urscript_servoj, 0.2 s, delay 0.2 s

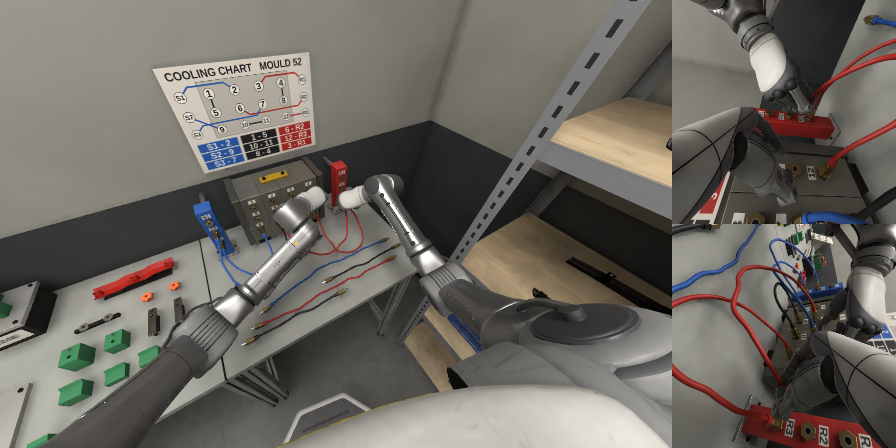R joints 28 23 -4 87 56 -69 -91, 753 -267 108, 65 -2 -76, 3 100 0, 0, tips 18 40 122, 19 62 124, 7 49 69, -11 47 60. L joints 43 0 -46 70 -4 -36 -11, 765 -144 158, 74 5 -67, -29 92 -25, 11, tips 17 -31 122, 18 -71 123, 7 -47 80, -11 -44 71. Torso joints 874. Base. Camera 133 -27 713, 65 -22 -73, -32 -95 0
servoj([0.4932, 0.3968, -0.0704, 1.5153, 0.9762, -1.1969, -1.5800]) # right
rq_move(255) # right
set_thumb([0.018, 0.040, 0.122]) # right
set_index([0.019, 0.062, 0.124]) # right
set_middle([0.007, 0.049, 0.069]) # right
set_ring([-0.011, 0.047, 0.060]) # right
servoj([0.7473, -0.0011, -0.7983, 1.2303, -0.0625, -0.6340, -0.1917]) # left
rq_move(228) # left
set_thumb([0.017, -0.031, 0.122]) # left
set_index([0.018, -0.071, 0.123]) # left
set_middle([0.007, -0.047, 0.080]) # left
set_ring([-0.011, -0.044, 0.071]) # left
set_torso([0.874])
set_base([0.000, 0.000, 0.0000])

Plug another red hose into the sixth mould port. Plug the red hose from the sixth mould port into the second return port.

servoj([0.5792, 0.4735, -0.0529, 1.3953, 1.1671, -1.2894, -1.7513]) # right
set_thumb([0.019, 0.049, 0.119]) # right
set_index([0.020, 0.053, 0.120]) # right
set_middle([0.007, 0.049, 0.068]) # right
servoj([0.7470, -0.0008, -0.7983, 1.2312, -0.0625, -0.6343, -0.1917]) # left
set_thumb([0.016, -0.031, 0.122]) # left
set_index([0.018, -0.070, 0.123]) # left
